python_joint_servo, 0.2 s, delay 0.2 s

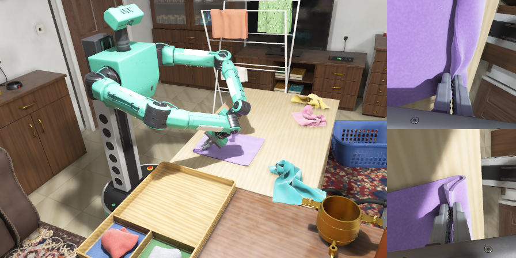R joints 84 14 -110 68 -54 99 -44, 538 -77 809, -70 -5 -71, -71 -5 70, 5. L joints 85 22 -110 75 127 -93 -38, 524 106 808, -69 -4 -72, -72 -5 69, 4. Torso joints 584. Base. Camera 1141 -1219 1668, -43 75 -51, 88 46 -7
right.servo_j([1.472, 0.253, -1.922, 1.182, -0.949, 1.719, -0.775])
right.gripper.move(0.005)
left.servo_j([1.480, 0.379, -1.920, 1.314, 2.208, -1.630, -0.665])
left.gripper.move(0.004)
torso.move(0.584)
base.move(0.000, 0.000, 0.000)

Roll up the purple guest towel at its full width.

right.servo_j([1.483, 0.246, -1.919, 1.168, -0.950, 1.730, -0.775])
right.gripper.move(0.019)
left.servo_j([1.482, 0.372, -1.912, 1.286, 2.218, -1.656, -0.676])
left.gripper.move(0.019)
